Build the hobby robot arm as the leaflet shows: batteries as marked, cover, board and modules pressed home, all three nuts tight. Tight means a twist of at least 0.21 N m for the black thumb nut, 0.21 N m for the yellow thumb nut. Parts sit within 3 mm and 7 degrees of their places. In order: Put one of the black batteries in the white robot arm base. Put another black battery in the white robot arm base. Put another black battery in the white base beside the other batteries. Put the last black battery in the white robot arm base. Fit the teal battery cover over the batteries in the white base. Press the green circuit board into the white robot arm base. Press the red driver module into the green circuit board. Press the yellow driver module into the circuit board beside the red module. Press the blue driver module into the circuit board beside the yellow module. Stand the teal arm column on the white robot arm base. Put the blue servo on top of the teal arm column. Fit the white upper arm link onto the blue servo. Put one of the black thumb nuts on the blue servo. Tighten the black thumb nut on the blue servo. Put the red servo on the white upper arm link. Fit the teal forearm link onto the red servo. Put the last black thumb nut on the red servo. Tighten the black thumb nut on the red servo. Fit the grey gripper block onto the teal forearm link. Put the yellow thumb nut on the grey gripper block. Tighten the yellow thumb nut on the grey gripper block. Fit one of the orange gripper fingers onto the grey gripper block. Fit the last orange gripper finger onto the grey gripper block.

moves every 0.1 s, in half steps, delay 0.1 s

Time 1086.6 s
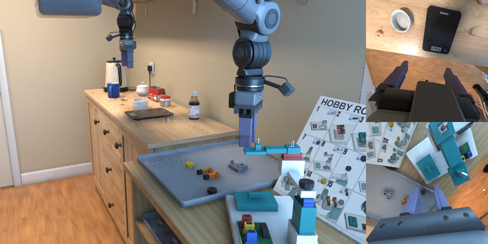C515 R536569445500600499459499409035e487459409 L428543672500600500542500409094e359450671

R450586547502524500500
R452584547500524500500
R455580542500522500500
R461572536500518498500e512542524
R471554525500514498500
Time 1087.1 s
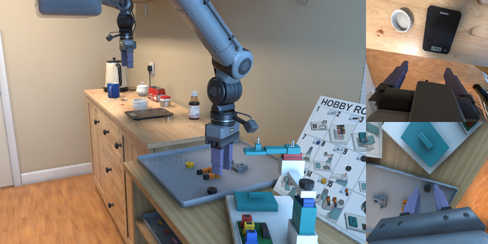C515 R523593458499600500439500421035e490472415 L428543672500600500542500409094e359450672

R484534518502510500500
R491518506
hold
R500500500
hold
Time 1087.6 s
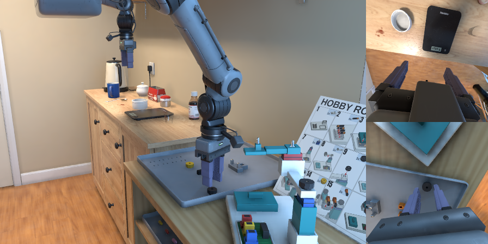C515 R518601463500600500433500426035e491477418 L428543672500600500542500409094e359450672

R500502500
R500516500
R500530500498498500500
R498534500
R500528502
R500516500
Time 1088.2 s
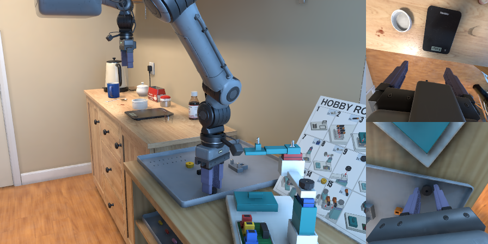C515 R518608462500600500434499425035e492481420 L428543672500600500542500409094e359450672

hold
hold
R500500500500500498465
hold
hold
hold
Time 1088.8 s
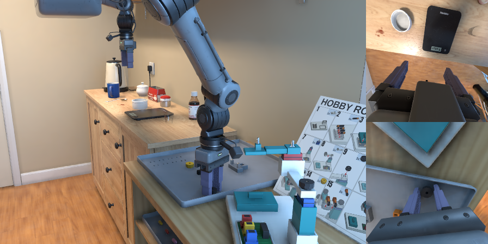C515 R518609463501600499434500425035e492482421 L428543672500600500542500409094e359450672

hold
hold
hold
hold
R502480500
R503456497
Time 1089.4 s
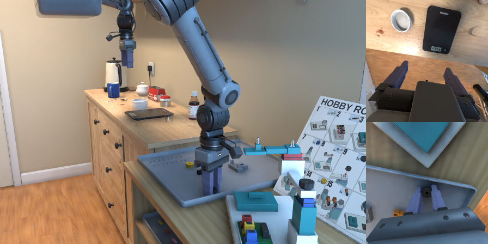C515 R518609463501600499434500425025e492482421 L428543672500600500542500409094e359450672

R512436489
R520424481500498502500
R531416468500496502500
R544412459500496500500
R550412453500496500500
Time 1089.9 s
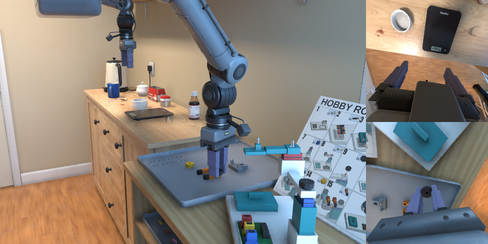C515 R522591458500600500435500424025e490471414 L428543672500600500542500409094e359449672

R554412450500494502500
R553414448500494502500
R553418448500494500500
R550426451
R545436456498496500500
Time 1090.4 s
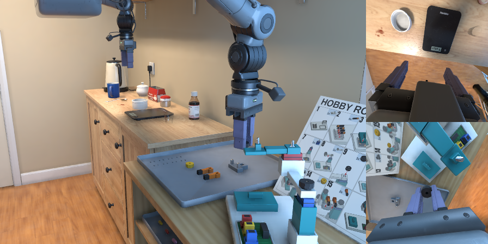C515 R537567444500600500439500421025e486458409 L428543672500600500542500409094e359449672

R545454458498494500500
R549472455500494500500
R555482448500494500500
R560482442500494500500
R548486453
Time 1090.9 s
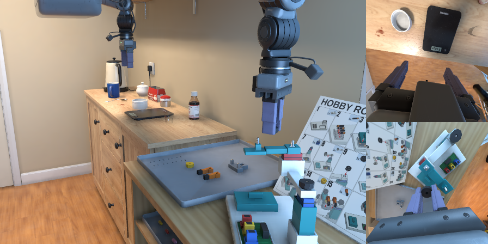C515 R550555431500600500443500418025e487457409 L428543672500600500542500409094e359450672

R534492469498498499500
R517498484
hold
R500500500500500500500
hold
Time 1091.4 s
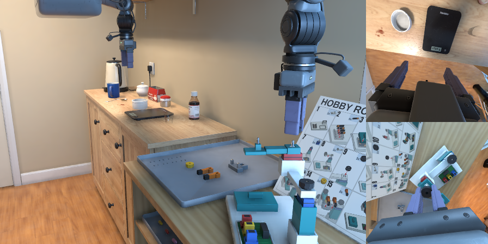C515 R558553424500600499444500417025e490459412 L428543672500600500542500409094e359450672

hold
R500504500
R498510500
R499512502
R499510502502498500500
R500510500
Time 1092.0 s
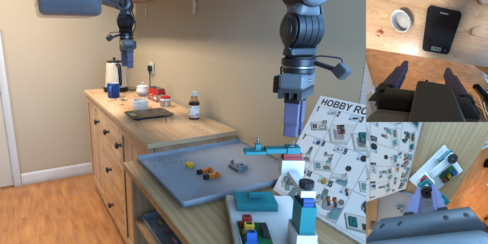C515 R558555424500600500444500417025e491460412 L428543672500600500542500409094e359450672

R500512498
R500512500
R500512500
R500510500
R500510502
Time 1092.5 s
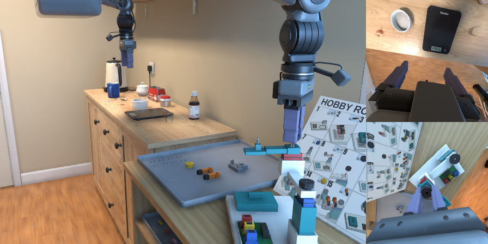C515 R558558424500600500445501416025e491461413 L428543672500600500542500409094e359450672

R500508500
R500504500
hold
hold
R500500502500544502500
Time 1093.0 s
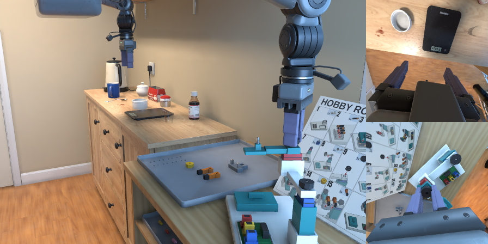C515 R558559424500600500445500416025e491461413 L428543672500600500542500409094e359450671

R500500502502590501500
R500502502502604500500
R500502502502604500500e500496500
R499500502502604500500
R500500500502600500500
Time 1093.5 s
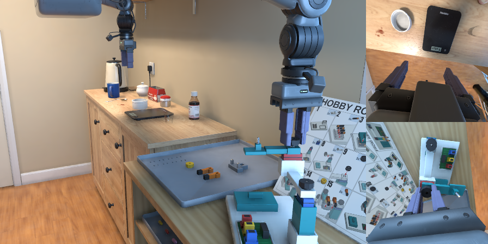C515 R558559424500600500401500484025e491462413 L428543672500600500542500409094e359450672

R500502502502576500500
R500500502502550500500
R499500502502536500500
R500500500502534501500
R500500502502534501500
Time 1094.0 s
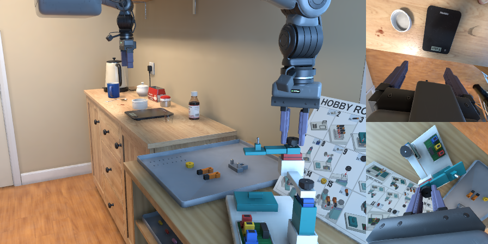C515 R558559424501600499409501541025e491462413 L428543672500600500542500409094e359450671

R500500502502540500500
R499502502502564500500
R498500500502590500500
R500500500502600500500
R500500500502604500500
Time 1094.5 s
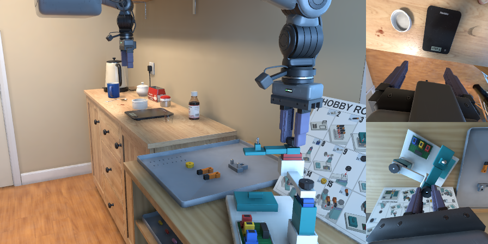C515 R558559424501600499450501587025e491463413 L428543672500600500542500409094e359450671

R500502502502604501500
R500502502502604500500
R498500500502604500500
R498500500502600500500
R500500502502576500500
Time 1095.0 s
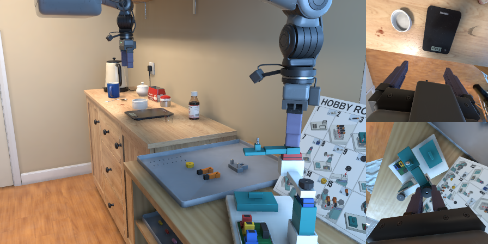C515 R558559423500600499545501589025e491464413 L428543672500600500542500409094e359450671

R500500502502550500500e502494500
R500500502502536500500
R500500502502534501500
R499500502502534501500
R499500502502532500500
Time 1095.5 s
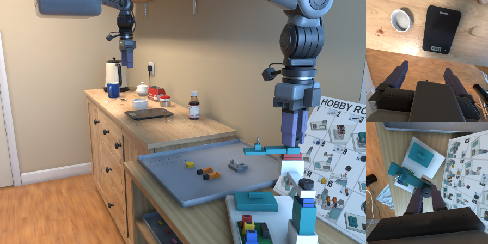C515 R558559423500600499580501560025e491464413 L428543672500600500542500409094e359450671

R499500502502520500500
hold
hold
R500500502500500502511
hold
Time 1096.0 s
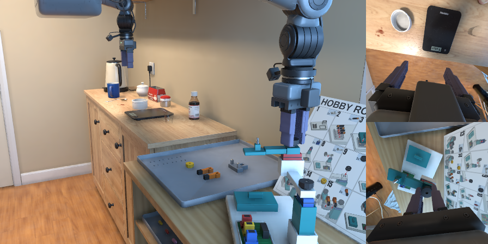C515 R558559423500600499587500550025e491464413 L428543672500600500542500409094e359450672

R500500502502498500500
hold
R498500499500492500500
R500498500500456500500
R500498500500414500500
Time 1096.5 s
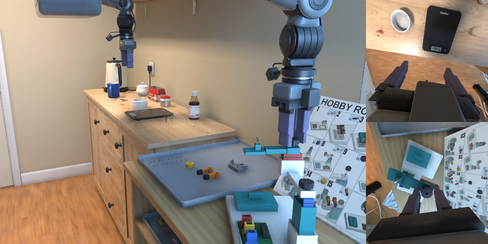C515 R558559424500600500582500557036e491464413 L428543672500600500542500409094e359450672

R500498500500396500500
R500500500500392500500
R500500500500392500500
R500500500500392500500
R500500500498392500500
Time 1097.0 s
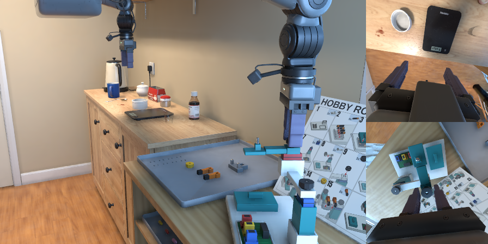C515 R558559424500600500498500600036e491463413 L428543672500600500542500409094e359450672

R500500500498392500500
R500500500500394500500
R500500500500392500500
R500500500500392500500
R500500500500394500500
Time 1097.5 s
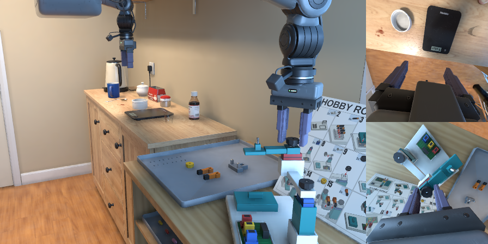C515 R558559424500600500413500549036e491462413 L428543672500600500542500409094e359450672

R500500500500392500500
R500500500500392500500
R500500500500392500500
R500500500498392500500
R500500500498392500500e502490501
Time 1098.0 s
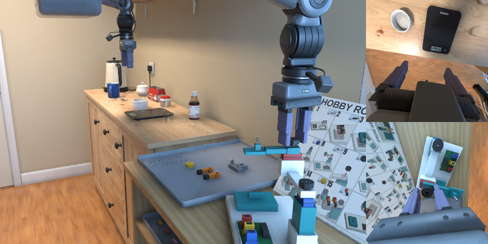C515 R558559424500600501413500451036e491462413 L428543672500600500542500409094e359450672

R500500500500392500500
R500500498500394500500
R500500500500394500500
R500500500500392500500
R500500500500392500500
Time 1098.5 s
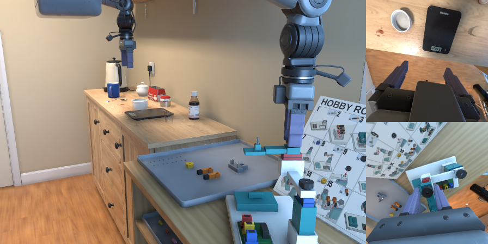C515 R558559424500600500497500400036e492461413 L428543672500600500542500409094e359450672

R500500500500392500500
R502500500500392500500
R500500500500392500500
R498500500500392500500
R500500500500394500500
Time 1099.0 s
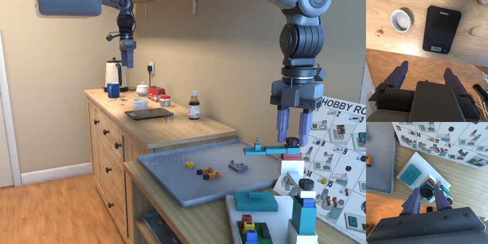C515 R558559424500600500585500447036e492460413 L428543672500600500542500409094e359450672

R502500500500400500464
R500500500500438500500
R498500500500478500500
hold
hold
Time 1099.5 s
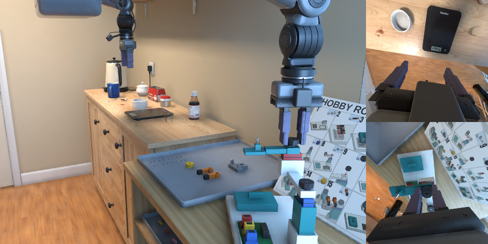C515 R558559424500600500600500503027e492460413 L428543672500600500542500409094e359450672

hold
R500500500500508502500
R500500500500546502500
R500500500500586500500
R500500500500604500500
R500500500500608500500
